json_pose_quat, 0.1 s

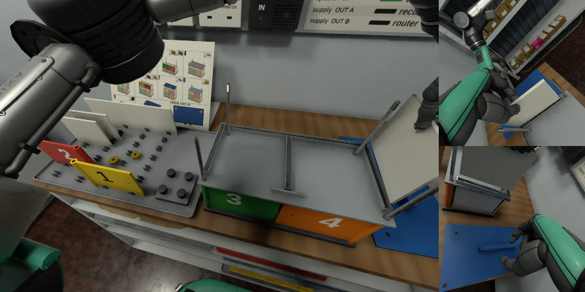R 448 -399 200, 0 0 -100, 50 87 0, 16, tips 15 25 125, 15 69 125, 6 43 74, -10 40 66, -21 39 59. L 414 -215 296, 6 -3 -100, 9 100 -2, 1, tips 15 -38 124, 22 -55 126, 5 -54 125, -13 -53 122, -28 -51 109. Base. Head 15 40. Camera 142 22 478, 64 20 -74, 26 -96 -4
{"right": {"position": [0.448, -0.399, 0.200], "rotation": [0.000, -0.259, -0.966, 0.000], "gripper": 0.016, "thumb": [0.015, 0.025, 0.125], "index": [0.015, 0.069, 0.125], "middle": [0.006, 0.043, 0.074], "ring": [-0.010, 0.040, 0.066], "little": [-0.021, 0.039, 0.059]}, "left": {"position": [0.414, -0.215, 0.296], "rotation": [0.032, 0.047, 0.998, -0.014], "gripper": 0.001, "thumb": [0.015, -0.038, 0.124], "index": [0.022, -0.055, 0.126], "middle": [0.005, -0.054, 0.125], "ring": [-0.013, -0.053, 0.122], "little": [-0.028, -0.051, 0.109]}, "base": [0.000, 0.000, 0.000], "head": [0.269, 0.698]}

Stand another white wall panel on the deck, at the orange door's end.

{"right": {"position": [0.448, -0.399, 0.201], "index": [0.016, 0.069, 0.125], "middle": [0.006, 0.043, 0.075], "little": [-0.022, 0.039, 0.059]}, "left": {"position": [0.413, -0.215, 0.289], "gripper": 0.000, "thumb": [0.015, -0.051, 0.120], "index": [0.021, -0.045, 0.122], "middle": [0.004, -0.052, 0.124], "ring": [-0.013, -0.051, 0.121]}}
